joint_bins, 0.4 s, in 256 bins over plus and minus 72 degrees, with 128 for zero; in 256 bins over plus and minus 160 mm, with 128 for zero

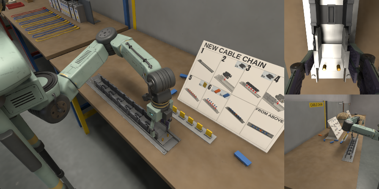R joints -19 105 81 121 -108 -90 -13, 517 -280 45, 0 0 -100, 100 -1 0, 58. Torso joints 611. Base. Camera 182 -585 643, 47 57 -67, 75 -67 -4

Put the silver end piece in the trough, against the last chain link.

128 128 129 128 129 129 128 102 127 128 128 128
